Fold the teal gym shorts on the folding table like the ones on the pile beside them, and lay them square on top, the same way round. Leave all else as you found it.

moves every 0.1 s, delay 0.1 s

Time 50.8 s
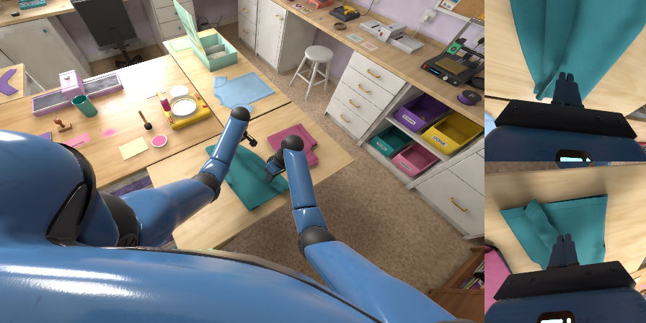C558 R524694344475596490422474443002e549644271 L487696385485599500428489431002e469638310 E518558

R480514499509502490500 L500511487500501492500
R486513499508502490500 L501509490500501492500
R493510500507501492500 L502507494500501493500
R498508500504501495500 L502506497
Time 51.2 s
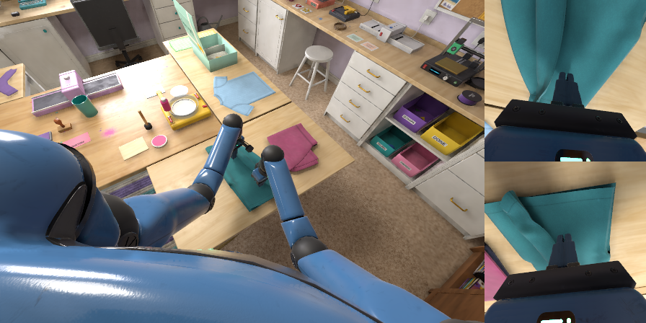C558 R517700343490599503418494443002e544647265 L487700380497600501426498432002e465643303 E518558

R500505500502501497500 L501505499499500499500
R500505500 L501505500
R501504500 L500504500
R501503500500500499500 L500504500
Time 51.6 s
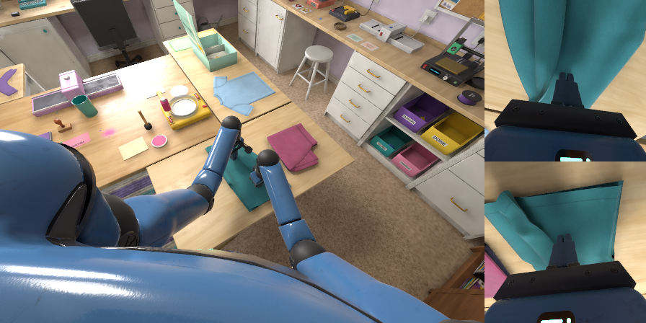C558 R517703343494600506417499444002e543647263 L487703379499600500426499432002e464644303 E518558

R501503500 L501503500
R501502500501499500500 L501502500
R501502500 L501502500
R501502500500500499500
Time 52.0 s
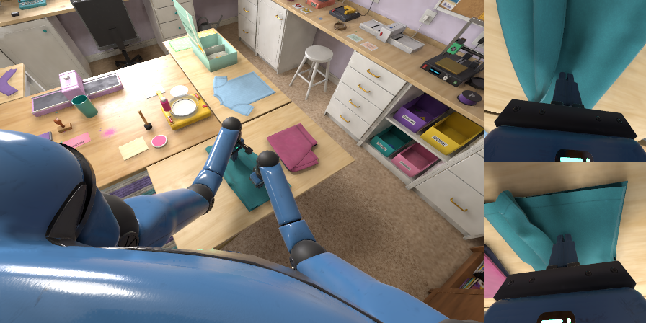C558 R517704343495600507418500443002e543647263 L488704379499600500426499432002e464644303 E518558

L501500500
hold
L500500500
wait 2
L501500501
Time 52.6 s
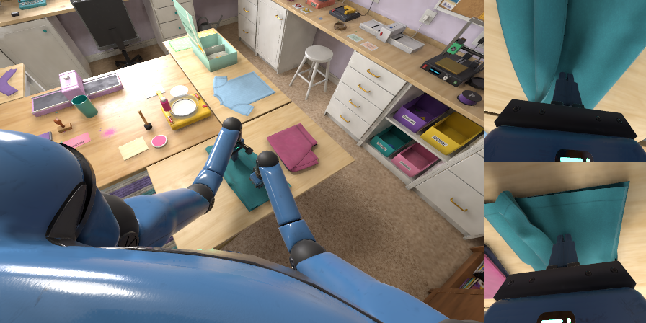C558 R517704343496600507417500444002e543647263 L488704379499600500426499432002e464643303 E518558

R501500500
R502501501 L502500501
R502501501 L503500502
R503500502501500501500 L504500503
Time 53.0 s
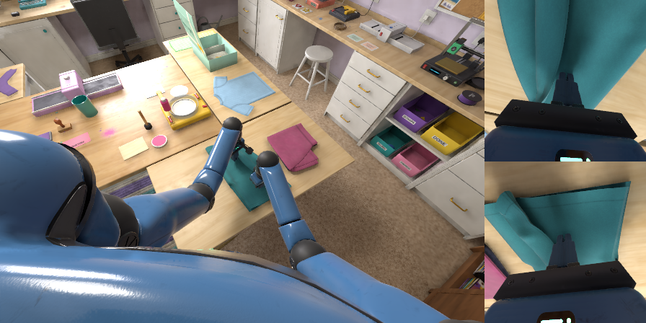C558 R518705344496600507417500444002e543647263 L488704380499600500426499432002e464643304 E518558

R505500503 L506500504500500499500
R507500504 L508500505
R509499506 L509500505
R514499509 L511500507
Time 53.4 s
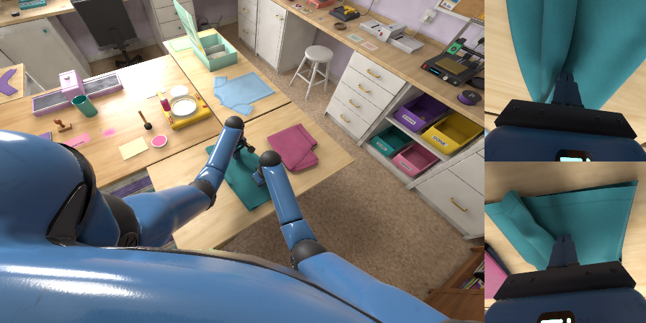C558 R520705345495600508417500444002e544647263 L491705382500600500426500433002e466642306 E518558

R518500511 L514499510
R520500512 L517499510
R520499512 L518499509
R518499511 L516499509
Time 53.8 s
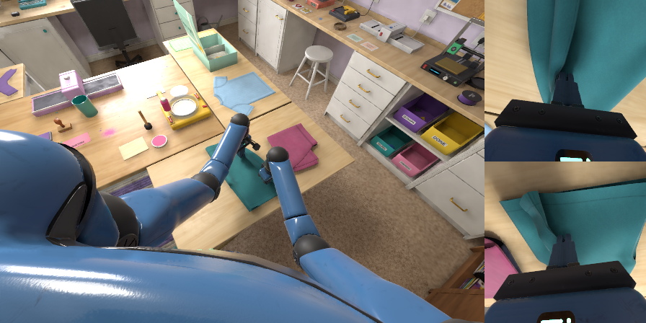C558 R527705350495600508417500444002e546646267 L497705385500600500426500433002e469638311 E518558

R515499510 L514499508
R514499508 L512499507
R512499507 L510498507
R511499506 L508498506
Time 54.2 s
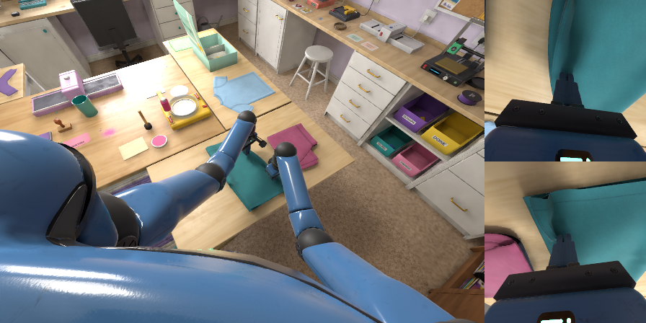C558 R534704354495600508417500444002e548644270 L503705389500600500426500432002e473632316 E518558

R509499505 L507499505
R507499503 L506499504
R506499502 L506498503501501500497
R505498502 L505498502501501500503
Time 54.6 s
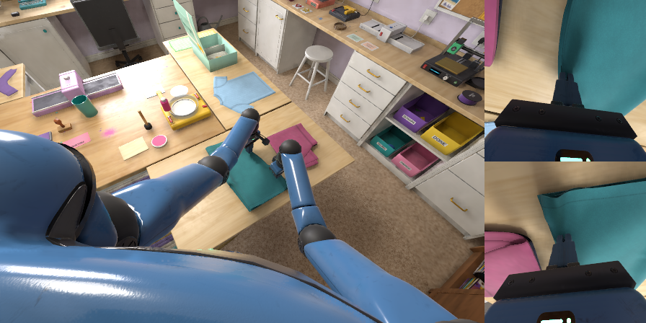C558 R539704356495600508417500444002e549643272 L507704391500600500426500432002e476629320 E518558

R504498502 L503499501500500500500
hold
hold
hold
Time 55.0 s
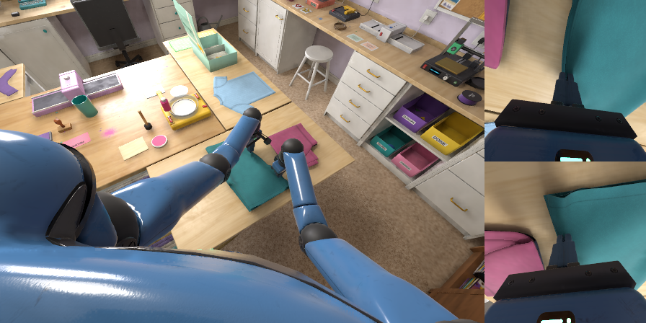C558 R540704357495600508417500444002e550643273 L508704392500600500426500433002e477627321 E518558

L500499500
hold
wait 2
R500497500 L500498500
R500491500e500491501 L500491500e500491500
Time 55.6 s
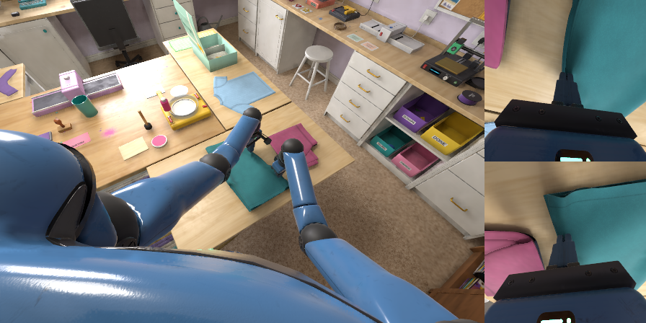C558 R540704357495600508417500444002e550643273 L508704392500600500426500433001e477627321 E518558

R500483500e500482501 L500483500e500482500
R500478500e500479500 L500477500e500479500
R500477499e500480500 L500477499e500481499
R500480499e500480500 L500480499e500480500
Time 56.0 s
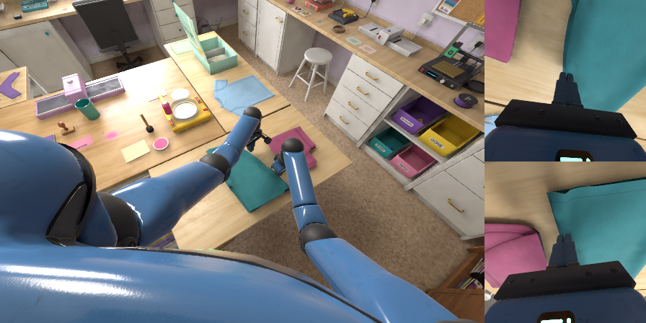C558 R540703357495600508417500444002e550644273 L508703392500600500426500433001e477628321 E518558

R500488499e500483500 L500488499e500482501
hold
hold
hold
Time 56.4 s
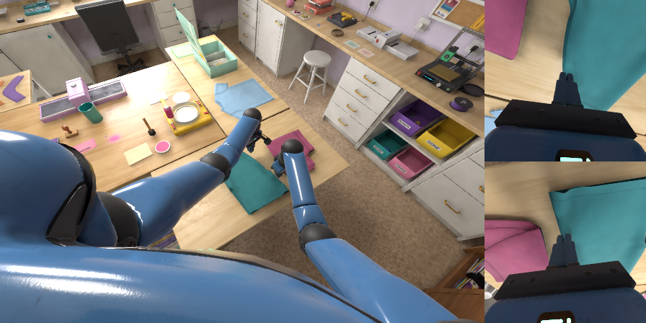C558 R540704357495600508417500444002e550643273 L508704392500600500426500433001e477627321 E518558

hold
R500499500
hold
R499499499 L499499499 B501499500
R497499498 L497500498 B502498500
R496500497 L496500497 B504497501
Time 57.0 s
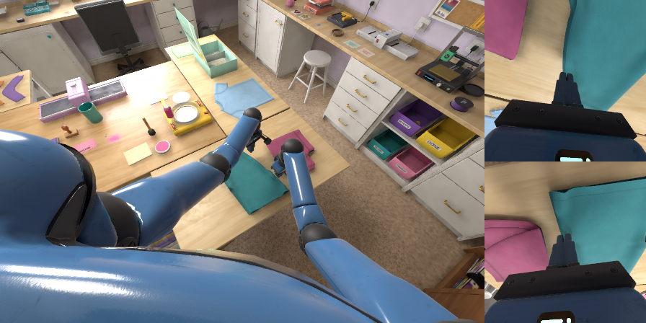C558 R540704357495600508417500444002e550643273 L508704392500600500426500433001e477627321 E518558

R496500496 L496500496 B505496501
R494500495 L495500496 B507495501
R493500494 L493500495 B508494501
R492500494 L492500494 B508493501
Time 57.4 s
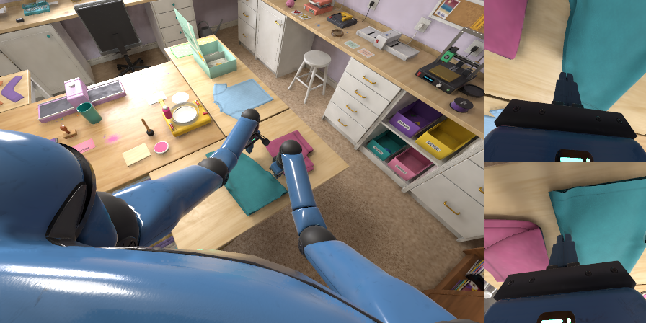C558 R538704355495600508417500444002e549644271 L506704391500600500426500433001e475630318 E518558

R491500493 L492500494 B509492501
R490500492 L491499492500501500500 B510492501
R490500492 L490499492 B511491501
R489500492500501500500 L489501492 B512491501
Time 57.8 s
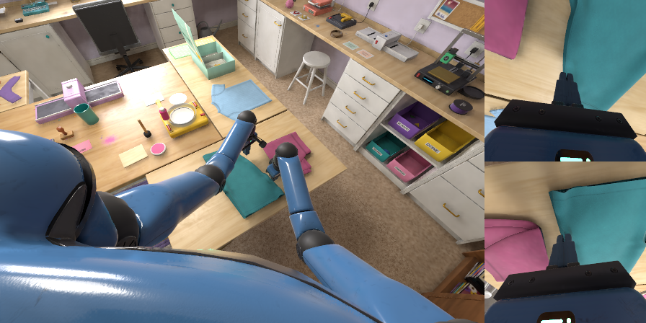C558 R534704352495600508417500444002e548645269 L502704388500600500425500433001e472635314 E518558

R488499492 L489500492 B512490502
R488500491 L489500492 B512490502
R488500490 L488500491 B513490501
R488500491 L488499491 B513490501
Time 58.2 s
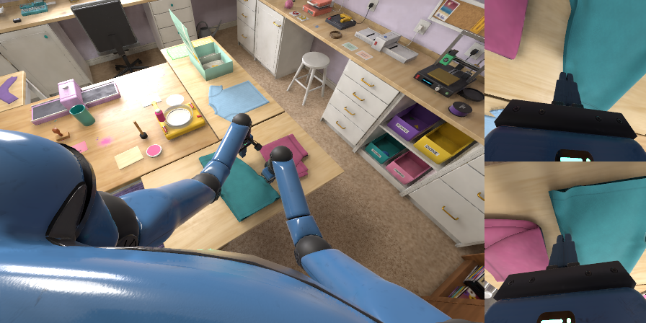C558 R529704348495600508417501444002e546647265 L497704384500600500425500434001e469639309 E518558

R489500492 L489500492 B512490502
R489500491 L489501491500501500500 B511491502
R489500491 L489499492500501500500 B511491501
R489499492500501500500 L490499492 B511491501
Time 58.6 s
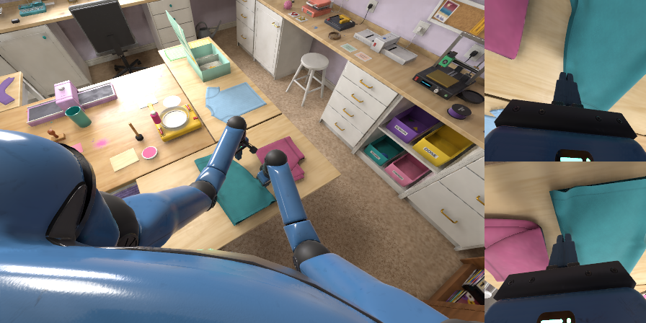C558 R524704344495600508417501444002e545648262 L492704380500600501425501434001e466642304 E518558

R490499493 L491500493 B510492501
R492500494 L492501494 B509493501
R493500494 L493500495 B508494501
R493499495 L493499495 B507494501
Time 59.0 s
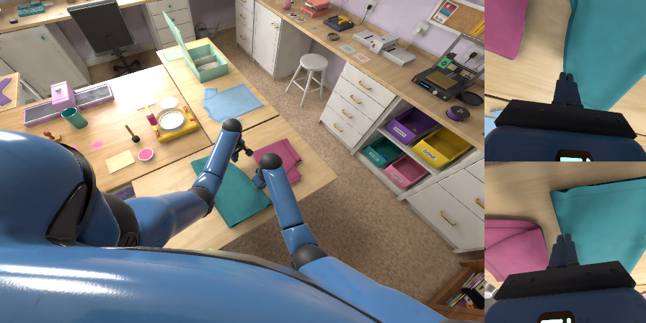C558 R519704341495600508416501445002e544649260 L488704377500600500425500434001e463645301 E518558

R494499496 L494499495 B506495501
R495500497 L496499497 B505497501
R497500498 L497500498 B503498500
R498500499
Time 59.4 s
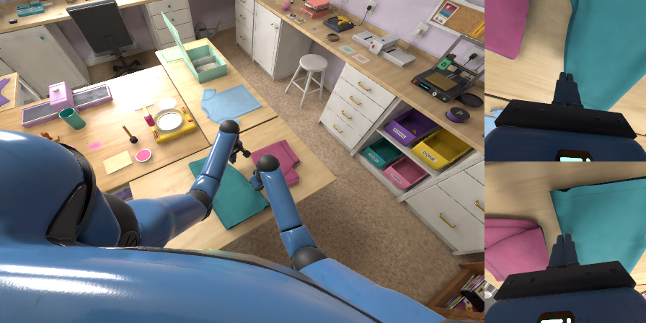C558 R517704340495600508416501445002e543649259 L486704376500600500425500434001e462646299 E518558

R499499499
hold
hold
hold
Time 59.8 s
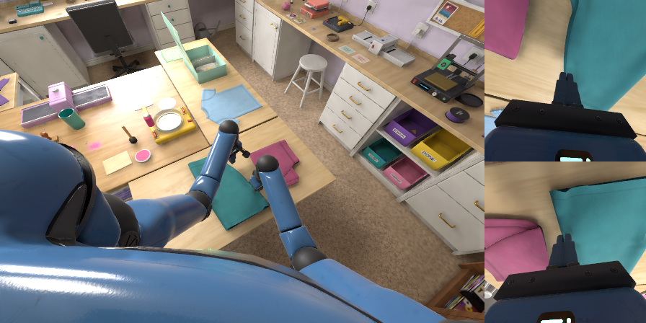C558 R517704339495600508416501445002e543649259 L485704375500600500425500434001e462646299 E518558

L500500500
hold
hold
R499499500500498500505 L498499497500502500507
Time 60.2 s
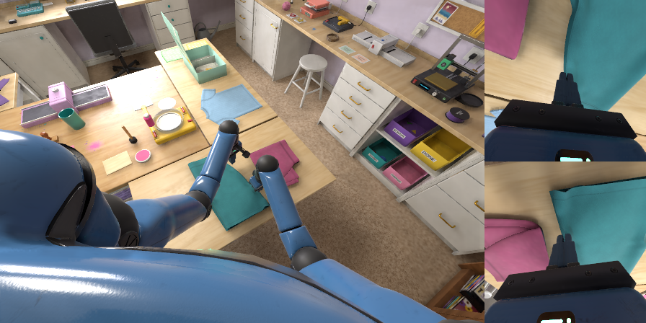C558 R516704339495600508416500445002e543649258 L485704375500600500425500434001e462646298 E518558

R499499500500497500507 L497499494500504500509
R498500500500496500500 L496499494500505500500
R498500501500495500510 L495500494500505500503
R499499501500495500500 L494501493500506500500
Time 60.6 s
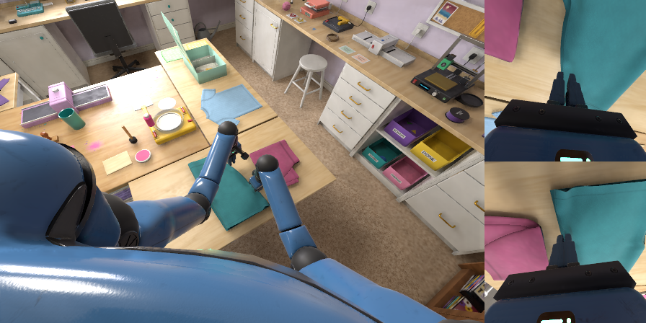C558 R516704340495600508419500442002e543649259 L484704373500600500421500438010e461647297 E518558

R499499501500495500504 L494501492500507500504
R499500500500494500500 L494501492501507500500
R498501500500493500504 L493501492501508500503
R498501501500492500500 L492501490500509500500
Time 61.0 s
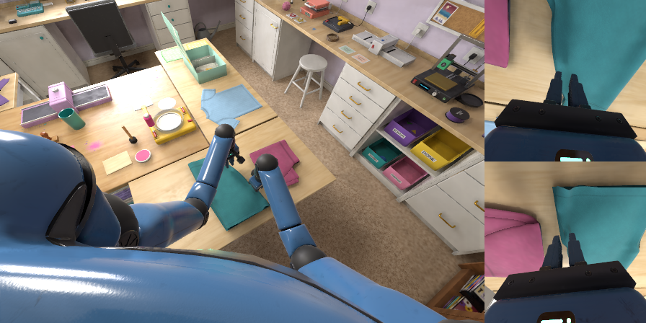C558 R516704340494600507424500435017e543649259 L482704370500600501416501446017e460649292 E518558

R498500502500491500503 L491500489500510500504
R498500502500490500500 L491501488500511500500
R497500502500490500504 L491501488500512500504
R497500503500489500500 L491502486501513500500
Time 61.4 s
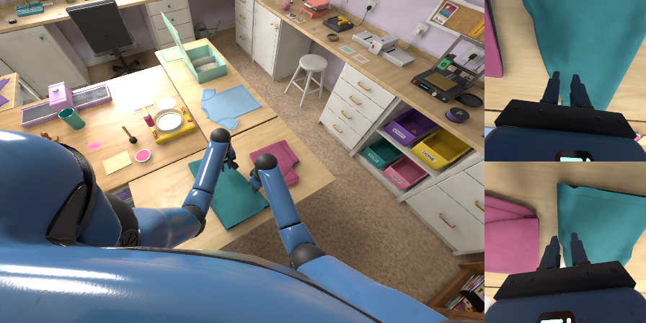C558 R515704341493600506434500425024e543648261 L478704365501600501408501460024e458651287 E518558

R496500503500488500504 L490502485501514500503
R495501503500487500500 L490502486500515500500
R495501503500486500503 L490502486500516500504
R495501503500486500500 L491503484500516500500
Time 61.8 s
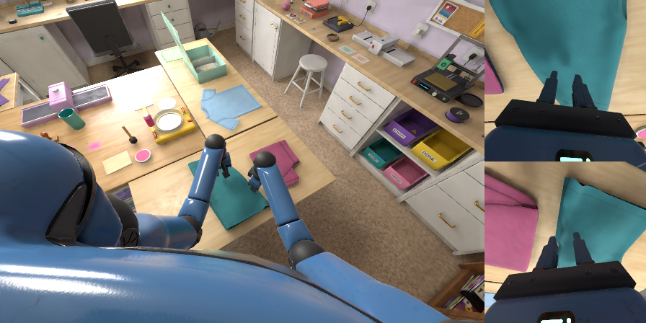C558 R513704342492600505449500414032e542647263 L473705359501600502402502481031e455653280 E518558

R494501503500486500504 L492502484501517500504
R494502503500485500500 L493502485501518501500
R494502504500484500504 L493502485500518501504
R494501505500484500500 L493503486500517500500
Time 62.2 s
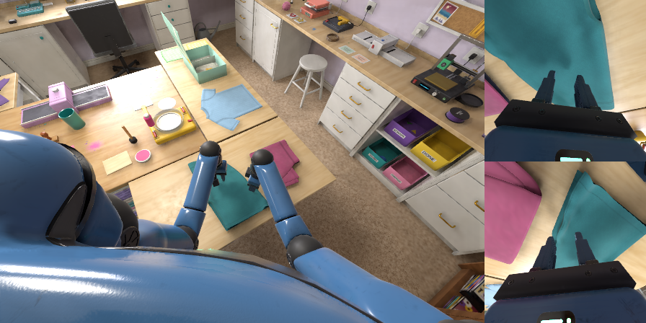C558 R510705344492600503469500405039e540645266 L470706352502600503400501508039e453654273 E518558

R494502505500485500503 L494503487501517500503
R493502504500485500500 L495503487501518500500
R493502504500485500504 L495502488500517500504
R493503504500486500500 L496502488500516500500
